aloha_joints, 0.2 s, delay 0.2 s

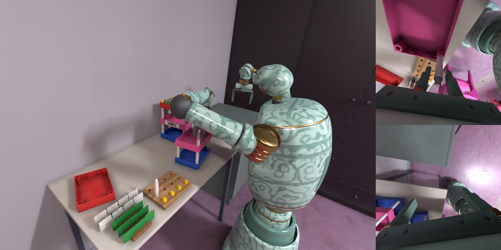R joints 146 77 -105 116 -124 141 -124, 399 -384 302, 0 0 -100, -94 -34 0, 110. L joints 125 24 -100 111 -114 124 -40, 427 122 224, -4 29 -95, -99 -16 0, 36. Torso joints 227. Base. Camera -13 863 679, 52 -75 -42, -81 -58 4
[2.186, 0.422, -1.745, 1.937, -1.987, 2.165, -0.704, 0.33, 2.544, 1.345, -1.837, 2.018, -2.165, 2.463, -2.163, 1.00, 0.227, 0.000, 0.000, 0.000]

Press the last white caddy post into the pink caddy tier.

[2.307, 0.442, -1.739, 1.897, -1.929, 2.240, -0.816, 0.33, 2.543, 1.343, -1.836, 2.018, -2.164, 2.462, -2.162, 1.00, 0.227, 0.000, 0.000, 0.000]
